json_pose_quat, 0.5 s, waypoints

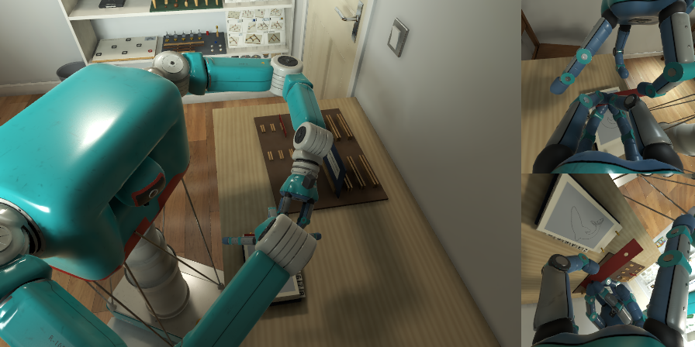R 428 -19 949, -24 50 -83, -31 77 56, 36, tips 0 -25 111, 95 0 110, 0 24 111, -96 0 109. L 457 14 938, 1 -84 -54, -51 -47 72, 0, tips 0 5 122, 6 0 122, 0 -7 123, -7 0 122. Base. Camera 526 -369 1549, -22 64 -74, 94 33 0
{"right": {"position": [0.428, -0.019, 0.949], "rotation": [0.073, 0.190, -0.938, -0.282], "gripper": 0.036, "thumb": [0.000, -0.025, 0.111], "index": [0.095, 0.000, 0.110], "middle": [0.000, 0.024, 0.111], "ring": [-0.096, 0.000, 0.109]}, "left": {"position": [0.457, 0.014, 0.938], "rotation": [0.462, 0.846, -0.231, 0.133], "gripper": 0.000, "thumb": [0.000, 0.005, 0.122], "index": [0.006, 0.000, 0.122], "middle": [0.000, -0.007, 0.123], "ring": [-0.007, 0.000, 0.122]}, "base": [0.000, 0.000, 0.000]}

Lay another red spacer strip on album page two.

{"right": {"position": [0.423, -0.008, 0.932], "rotation": [0.076, 0.181, -0.941, -0.277], "gripper": 0.020, "thumb": [0.000, -0.017, 0.111], "index": [0.096, 0.000, 0.108], "middle": [0.000, 0.016, 0.111], "ring": [-0.096, 0.000, 0.108]}, "left": {"thumb": [0.000, -0.019, 0.105], "index": [-0.024, -0.002, 0.094], "middle": [0.000, 0.025, 0.095], "ring": [0.023, -0.002, 0.096]}}
